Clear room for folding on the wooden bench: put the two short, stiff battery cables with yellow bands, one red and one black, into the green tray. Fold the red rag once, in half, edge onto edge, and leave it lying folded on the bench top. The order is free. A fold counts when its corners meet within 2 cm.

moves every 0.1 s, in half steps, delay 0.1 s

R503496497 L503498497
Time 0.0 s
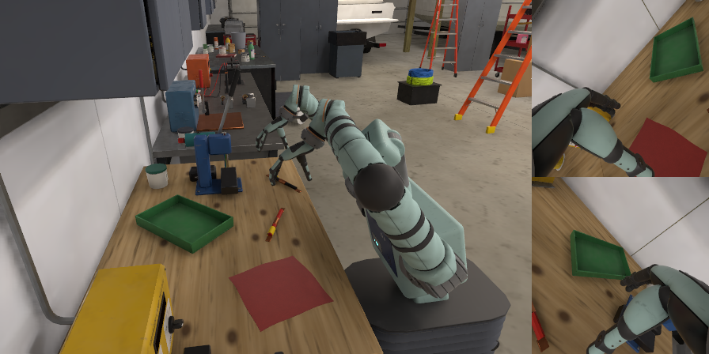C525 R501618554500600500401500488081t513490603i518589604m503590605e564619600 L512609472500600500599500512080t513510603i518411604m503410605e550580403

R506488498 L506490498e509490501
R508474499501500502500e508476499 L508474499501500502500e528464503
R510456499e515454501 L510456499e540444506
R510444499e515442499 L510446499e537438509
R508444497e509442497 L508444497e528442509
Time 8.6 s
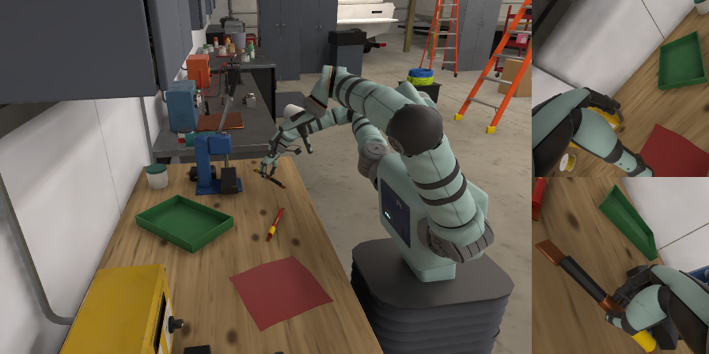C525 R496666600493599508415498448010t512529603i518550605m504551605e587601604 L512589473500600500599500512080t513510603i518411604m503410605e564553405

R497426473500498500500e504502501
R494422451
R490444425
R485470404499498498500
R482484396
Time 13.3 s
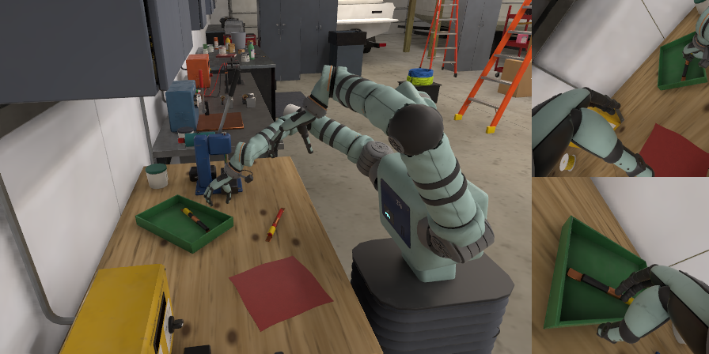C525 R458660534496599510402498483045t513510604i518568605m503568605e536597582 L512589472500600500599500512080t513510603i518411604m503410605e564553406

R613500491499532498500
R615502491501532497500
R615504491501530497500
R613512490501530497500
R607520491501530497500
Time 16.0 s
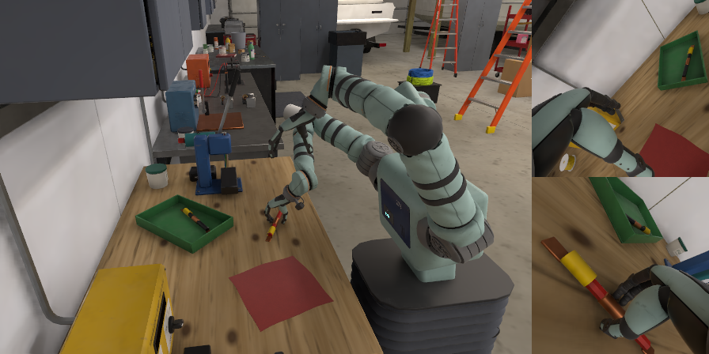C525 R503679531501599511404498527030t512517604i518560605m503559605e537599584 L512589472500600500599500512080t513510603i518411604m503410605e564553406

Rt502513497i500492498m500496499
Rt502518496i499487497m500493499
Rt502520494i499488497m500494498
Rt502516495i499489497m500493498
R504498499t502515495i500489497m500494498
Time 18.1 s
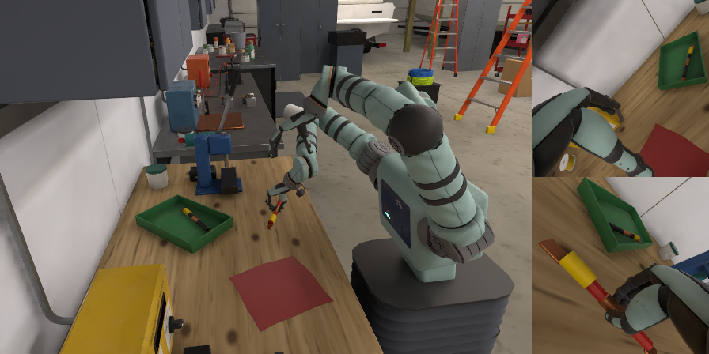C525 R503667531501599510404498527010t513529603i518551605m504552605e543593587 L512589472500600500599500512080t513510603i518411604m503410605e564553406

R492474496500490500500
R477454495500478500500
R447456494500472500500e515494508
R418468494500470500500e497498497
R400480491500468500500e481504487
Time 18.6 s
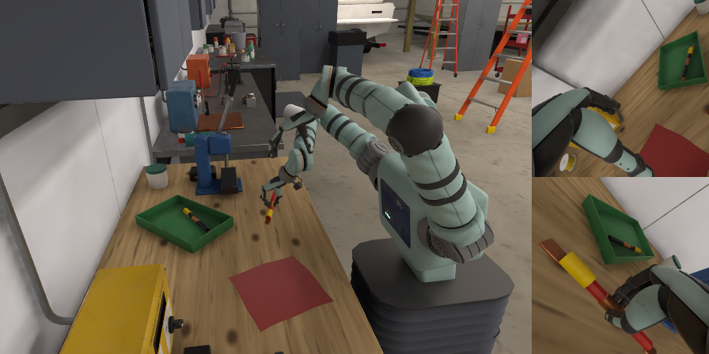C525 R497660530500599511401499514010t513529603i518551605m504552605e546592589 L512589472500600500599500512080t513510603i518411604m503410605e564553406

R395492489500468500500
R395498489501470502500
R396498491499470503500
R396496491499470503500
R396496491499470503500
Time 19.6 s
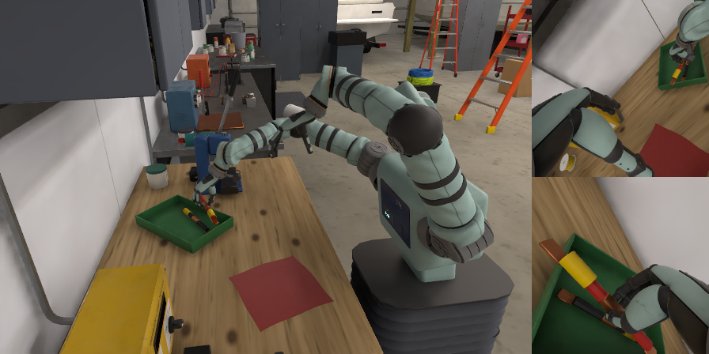C525 R438658527496599510410501457009t513529603i518551605m504552605e524604570 L512589472500600500599500512080t513510603i518411604m503410605e564553406

R425552491499478503500
R456568494499488503500
R486574496
R499556498
R504536499
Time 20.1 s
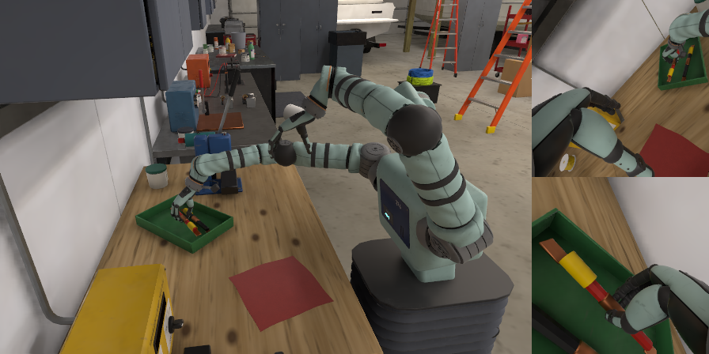C525 R421674525495600508418501443009t513529603i518551605m504552605e513624550 L512589472500600500599500512080t513510603i518411604m503410605e564553406

R506516498501500502500
hold
hold
hold
hold
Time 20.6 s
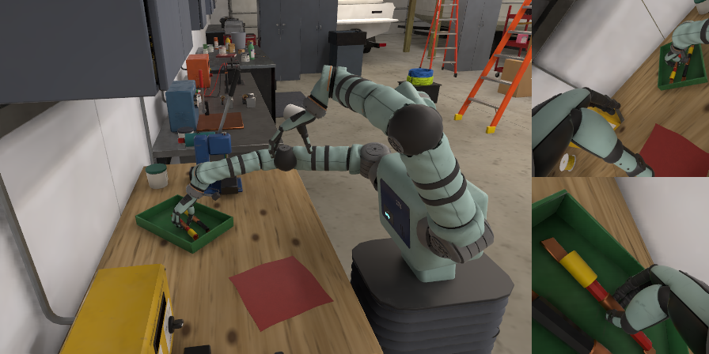C525 R421678525494599508418500443009t513529603i518551605m504552605e513625550 L512589472500600500599500512080t513510603i518411604m503410605e564553406

R506496498
R508496497
hold
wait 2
Rt501510497i499493498m500496499 L503510491500498500500t500495501i500505501m500506500e485512488
R506494498t500501500i500499500m500499500 L502526480500496500500t500489501i500511501m500511500e476520479
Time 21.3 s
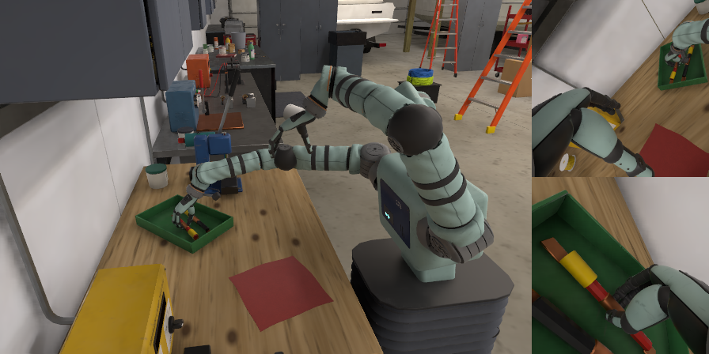C525 R421678525494599508418500443010t513529603i518551605m504552605e513625551 L512589472500600500599500512080t513510603i518411604m503411605e563554405

Rt500499500i500501500m500501500 L503542472502494499500i500512501m500512500e480520471
R504490499t500499500i500502500m500502500 L503554465500492500500t500491500i500508500m500507500
R506468498t500499500i500502500m500503500 L504562463500492500500t500492501m500502500
R509444495500502500500t500498500i500503500m500503500e500466500 L504564461500492500500t500498500m500502500
R522426484497504499500t500491500i500508500m500508500 L504564461500490500500t500496500i500502500
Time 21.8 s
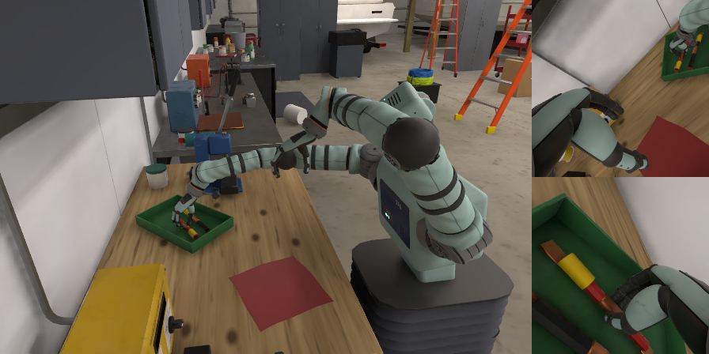C525 R421675525494599508418500443014t513527604i518553605m504554606e513623551 L512602465500600500598500518062t513498605i518424605m503422605e561557398

R540420470496504499500t500485500i500514500m500513499 L504566461500490500500t500486499i500509500m500505500
R562442454497504499500t500481501i500518500m500516500 L504566461500490500500t500501500i500501500m500501500
R580470442497506497500t500485501m500513500 L504564461500490500500t500491500i500507500m500505500
R586490435 L504566461500492500500t500506500i500497500m500501500
R587496433497504497500e518456515 L502566461500492500500
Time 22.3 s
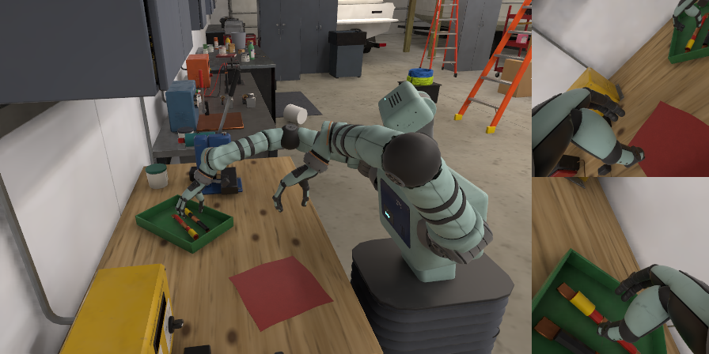C525 R433660516495600506416499446049t513509605i518571605m503570606e519608562 L512621455499600500596501527051t513491605i518428606m504426605e558562391

R587498433497504497500 L502566461500490500500
R587500433497504497500 L504564461500490500500
R587498433497504497500 L504564461498492501500
R587498433497504497500 L502566461498492501500
R587500433497504497500 L502566463500490500500
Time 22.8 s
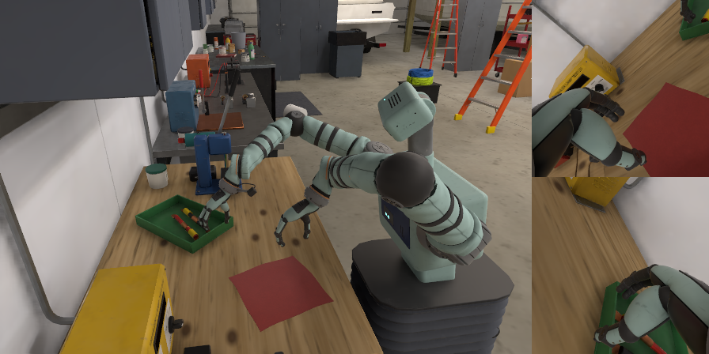C525 R456660498496600504413499450056t513505605i518573605m503573605e523597564 L512640444499600500594501534055t513494605i518427606m504427605e554568385

R585502433497502497500 L502564461500490500500
R583504434497502497500 L502564461500490500500
R583508434497504497500 L504566463500492500500
R582522436497504499500 L502564463501492502500
R576534443497504499500 L503558465499492503500
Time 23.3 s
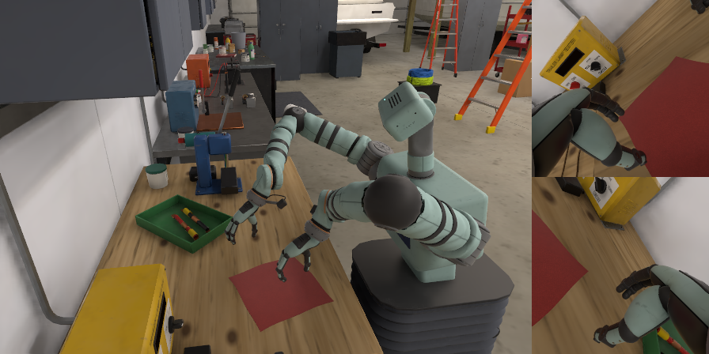C525 R481663478498600501411499454056t513505605i518573605m503573605e520593554 L512661433499600500590501543055t513495605i518427606m504427605e548579380

R562536454497504497500 L503546472498492501500
R544530466e485510463 L502532482
R524516483e492506477 L502516493500498500500e492522488
R509504497e497504492 Le496514493
hold
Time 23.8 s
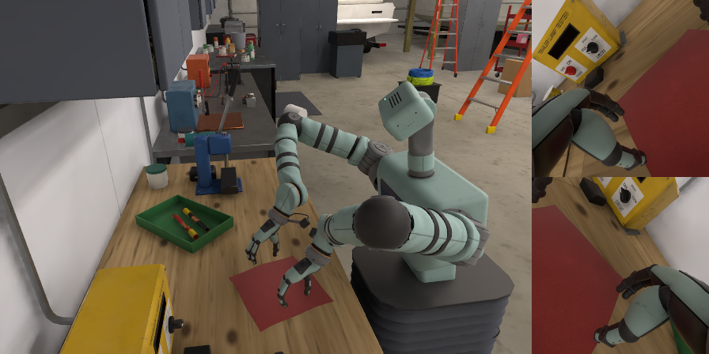C525 R493670468499600500410499456056t513505605i518573605m503573605e517594546 L512670427499600499588501547055t513495605i518427606m504427605e545585378

hold
hold
hold
R501498502 L502496499
R499498503 L504494501
hold
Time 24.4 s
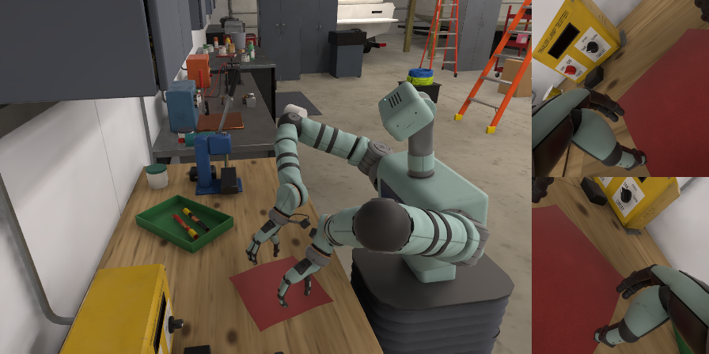C525 R493671468499600500410499455056t513505605i518573605m503573605e517594547 L512670427499600499588501547055t513495605i518427606m504427605e545585378

L503496501
hold
hold
R503514501 L503514501
R503530501 L505530503500498500500
R503530501 L503530503
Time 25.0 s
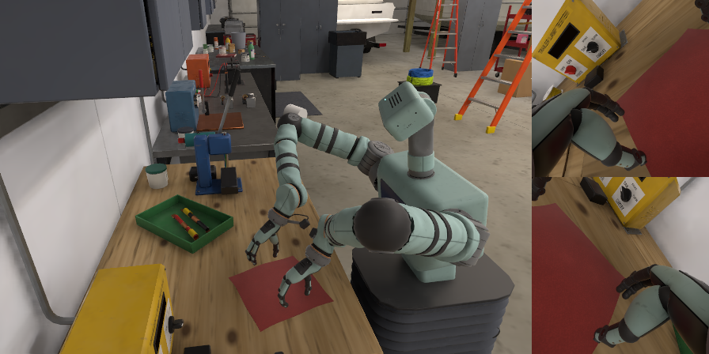C525 R493672469499600500410499456056t513505605i518573605m503573605e517595547 L513672427499600499588501547055t513495605i518427606m504427605e544586378

R503524501 L501524502
R503520501 L503520501
R503518501 L504518501
L504510501
R503506501
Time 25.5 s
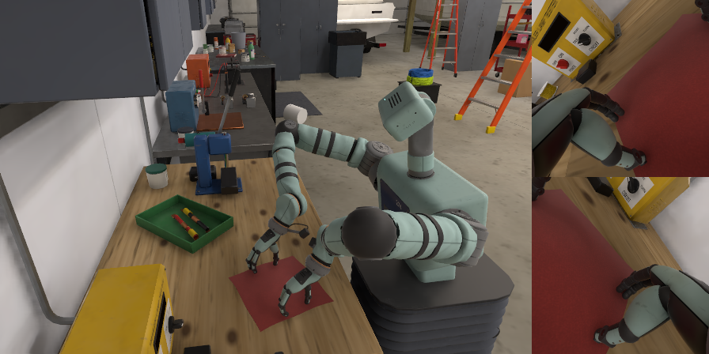C525 R492679469499600500410499455056t513505605i518573605m503573605e515601546 L513679428499600499588501548055t513494605i518427606m504427605e540591381

L500502500
Lt500501500
Rt500502500i500497500m500497500 Lt500497500i500502500m500503500
Rt500504500i500495500m500495500 Lt500495500i500504500m500505500
R500506500i500495500 L500502500
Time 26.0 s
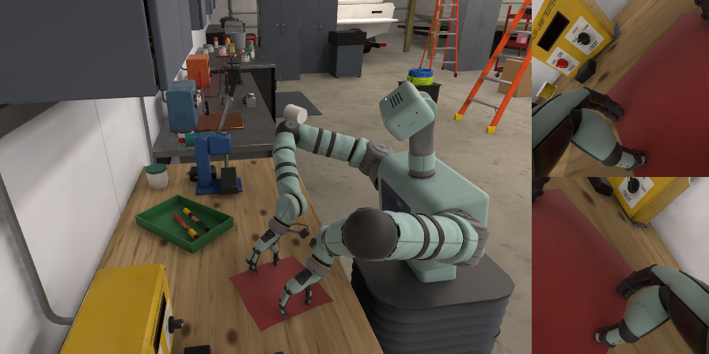C525 R492679469499600500410499456055t513505605i518572605m503573605e515601546 L513679428499600500588501548054t513494605i518427606m504427605e540591380

Ri500495500m500495500 Lt500495500i500504500m500505500
Ri500495500m500495500 L499502498t500495500i500505500m500505500
Ri500495500m500495500 Lt500495500m500505500
Rt500505500i500495500m500495500 Lt500495500i500505500m500505500
Ri500495500m500495500 Lt500495500i500505500m500505500
